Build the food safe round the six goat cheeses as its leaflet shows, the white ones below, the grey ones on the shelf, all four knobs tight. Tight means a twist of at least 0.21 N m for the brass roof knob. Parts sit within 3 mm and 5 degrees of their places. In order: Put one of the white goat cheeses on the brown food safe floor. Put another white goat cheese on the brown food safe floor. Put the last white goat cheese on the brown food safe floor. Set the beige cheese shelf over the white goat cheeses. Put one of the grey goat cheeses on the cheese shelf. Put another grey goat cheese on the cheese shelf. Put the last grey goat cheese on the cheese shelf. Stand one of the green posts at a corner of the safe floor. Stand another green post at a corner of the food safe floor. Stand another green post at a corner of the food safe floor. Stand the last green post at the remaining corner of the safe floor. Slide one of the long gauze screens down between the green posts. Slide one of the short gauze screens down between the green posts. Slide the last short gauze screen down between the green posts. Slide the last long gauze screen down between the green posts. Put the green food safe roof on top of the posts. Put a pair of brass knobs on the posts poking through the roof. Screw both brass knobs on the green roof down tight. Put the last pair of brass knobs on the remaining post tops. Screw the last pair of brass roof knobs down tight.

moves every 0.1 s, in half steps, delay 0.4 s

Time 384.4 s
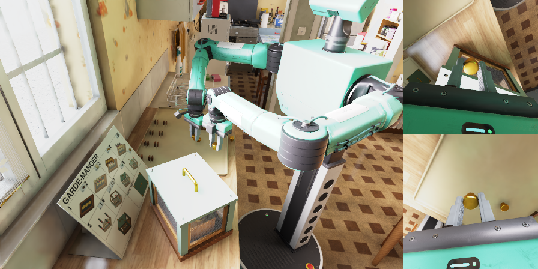C534 R496675502500600500434500575027e509593593 L519647450500600500576500435026e563585370

R448454395501496502500e469484393 L528498383499432498500
R446452394498496501500e475484391 L527498400499442498500
R446454397e482484393 L520498429500458500500
R446456399498498501500 L513498456500474500500
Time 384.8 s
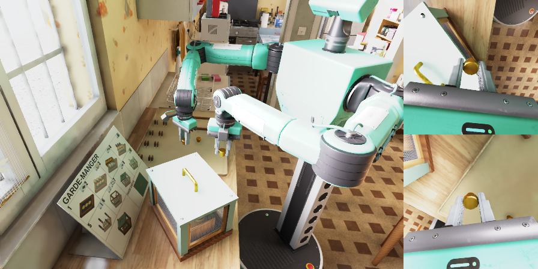C534 R485666479500600500432500574027e499591572 L524640427500600501599500486026e577580353

R445454398 L505498481499488498500
R446456397500496503500 L502498496499496498500
R446454397
R446454399
